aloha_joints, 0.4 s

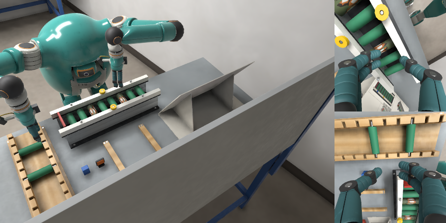R joints 122 90 -72 100 -71 103 41, 482 -333 185, 1 0 -100, -100 0 -1, 32, tips 0 -25 145, 12 24 146, -12 24 146. L joints 125 56 -61 119 -65 101 -118, 365 70 170, -1 1 -100, -83 56 1, 36, tips 0 27 146, 12 -26 147, -12 -26 147. Torso joints 386. Base. Camera 1207 -290 984, -52 40 -75, 56 82 5
[2.179, 0.985, -1.061, 2.085, -1.134, 1.756, -2.066, 0.29, 0.000, 0.027, 0.146, 0.012, -0.026, 0.147, -0.012, -0.026, 0.147, 2.128, 1.571, -1.261, 1.751, -1.238, 1.802, 0.714, 0.25, 0.000, -0.025, 0.145, 0.012, 0.024, 0.146, -0.012, 0.024, 0.146, 0.386, 0.000, 0.000, 0.000]

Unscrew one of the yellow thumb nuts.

[2.187, 0.728, -1.034, 2.035, -1.190, 1.761, -2.517, 0.29, 0.000, 0.027, 0.146, 0.012, -0.026, 0.147, -0.012, -0.026, 0.147, 2.125, 1.565, -1.265, 1.747, -1.238, 1.802, 0.715, 0.26, 0.000, -0.025, 0.145, 0.012, 0.024, 0.146, -0.012, 0.024, 0.146, 0.387, 0.000, 0.000, 0.000]
